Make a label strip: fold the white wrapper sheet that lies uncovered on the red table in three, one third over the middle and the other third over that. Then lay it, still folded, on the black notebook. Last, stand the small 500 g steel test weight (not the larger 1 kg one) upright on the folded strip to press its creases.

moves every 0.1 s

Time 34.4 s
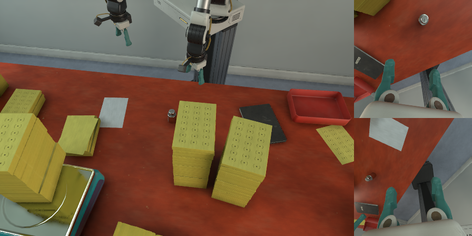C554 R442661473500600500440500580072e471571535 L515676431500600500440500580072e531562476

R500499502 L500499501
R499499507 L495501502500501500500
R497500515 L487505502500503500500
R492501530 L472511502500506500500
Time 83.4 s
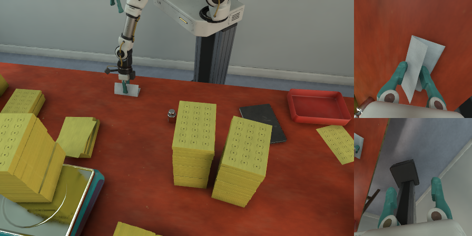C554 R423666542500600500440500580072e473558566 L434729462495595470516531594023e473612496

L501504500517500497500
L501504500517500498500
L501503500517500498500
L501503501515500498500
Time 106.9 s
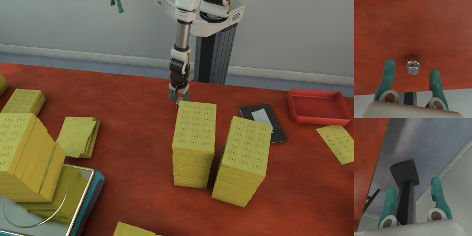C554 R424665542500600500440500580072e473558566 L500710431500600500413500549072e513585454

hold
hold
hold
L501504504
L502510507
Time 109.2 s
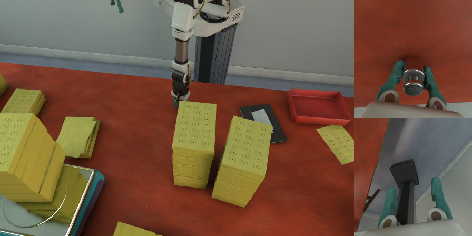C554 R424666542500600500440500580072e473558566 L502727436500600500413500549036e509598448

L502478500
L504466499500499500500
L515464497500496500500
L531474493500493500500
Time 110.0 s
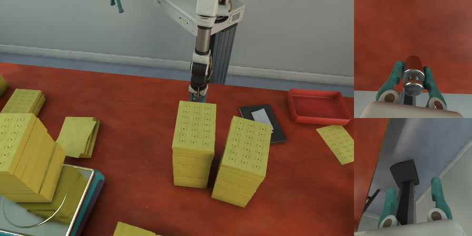C554 R424665542500600500440500580072e473558566 L523713430500600500406500534036e527585449

L551497489500488500500
L551497489499488500500
L551497488499488500500
L551497488500488499500
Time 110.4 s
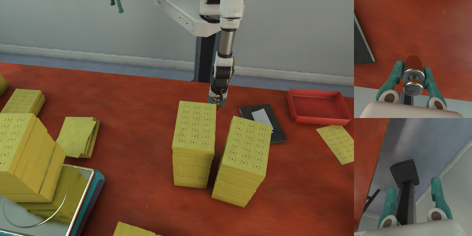C554 R424665542500600500440500580072e473558566 L543713425500600500402500517036e543586447

L552497488500488499500
L551497488500488500500
L550497489499488500500
L551497488499487500500
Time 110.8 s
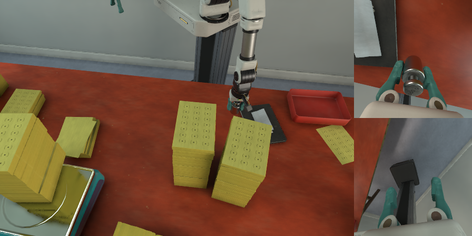C554 R424665542500600500440500580072e473558566 L564713419500600501400500500036e557588448

L549497489499488500500e530510506
L548498489500490500500e528512505
L544499491500493499500e523513504
L539500491
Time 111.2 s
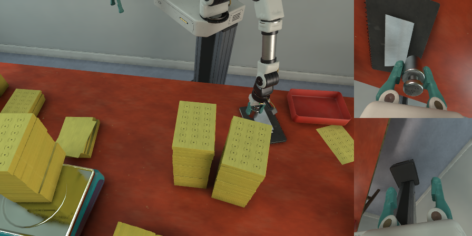C554 R424665542500600500440500580072e473558566 L584713414500600501401500486036e568593450

L530500493499499499500
L521499495
L512499498
L505498500
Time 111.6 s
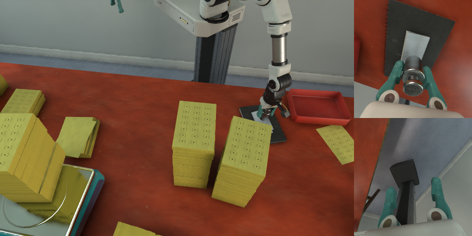C554 R424665542500600500440500580072e473558566 L593714412500600500401500485036e573597451

hold
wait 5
L499497501
hold
hold
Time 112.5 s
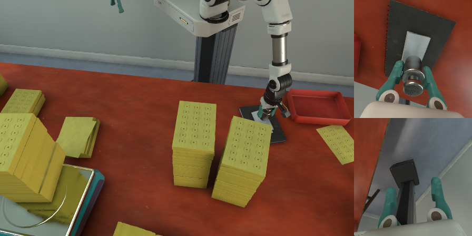C554 R424665542500600500440500580072e473558566 L593714412501600500401501485036e572597451

hold
L500501501
L500506501
L501512500
L501516500
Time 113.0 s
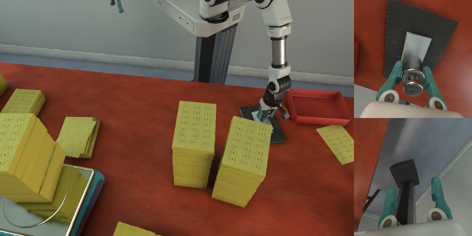C554 R424665542500600500440500580072e473558566 L594717411500600500401501485036e573600450

L501516501
L500512502
L500507501
L500503501
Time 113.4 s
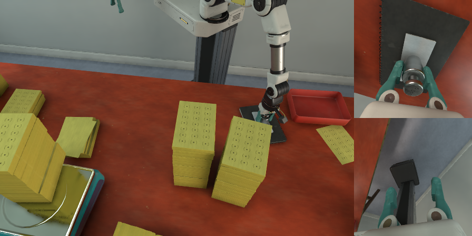C554 R424665542500600500440500580072e473558566 L594723411501600500401501486036e574605448

hold
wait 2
L500501501500500500535
hold
hold
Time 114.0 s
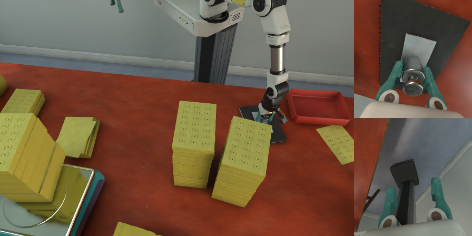C554 R424665542500600500440500580072e473558566 L594724411501600500401501486036e574605448

hold
hold
hold
hold
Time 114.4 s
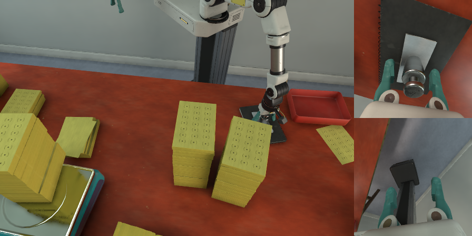C554 R424665542500600500440500580072e473558566 L594724411501600500401501486072e574606448

hold
L499496501
L500490501
L500479501
L499468501
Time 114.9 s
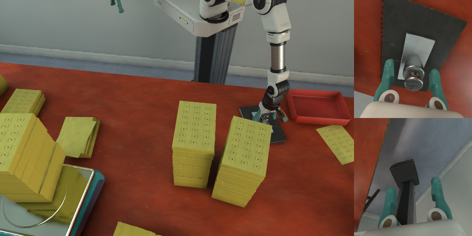C554 R424665542500600500440500580072e473558566 L594720412501600500401501486072e574602449

L498459503
L495455507
L492453514
L488453520
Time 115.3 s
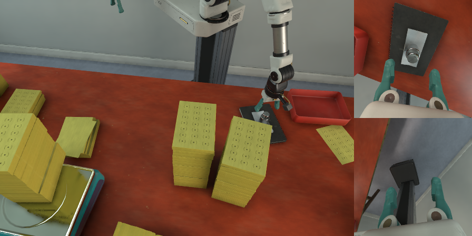C554 R424665542500600500440500580072e473558566 L592703414501600500401501486072e570587455

L487460522
L489471518
L493483511
L497493505
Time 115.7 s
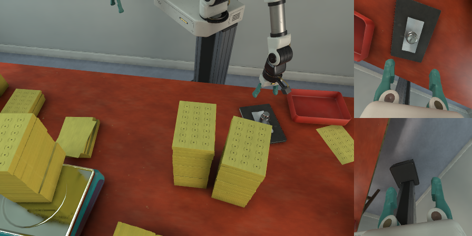C554 R424665542500600500440500580072e473558566 L588691421501600500401501485072e565576463

hold
L500499501
hold
hold
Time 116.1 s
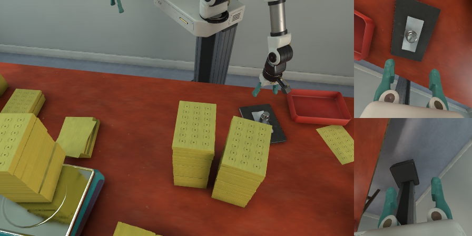C554 R424665542500600500440500580072e473558566 L588690421501600500401501485072e565576463

hold
hold
hold
hold
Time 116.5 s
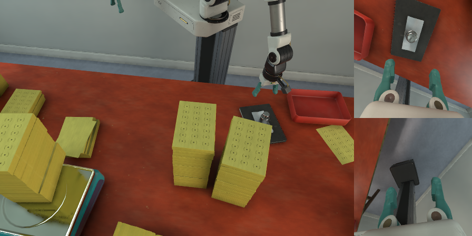C554 R424665542500600500440500580072e473558566 L588690421501600500401501485072e565576463

hold
hold
hold
hold
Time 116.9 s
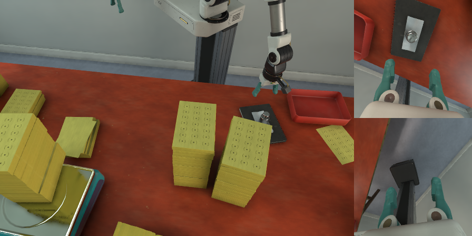C554 R424665542500600500440500580072e473558566 L588690421501600500401501485072e565576463

done
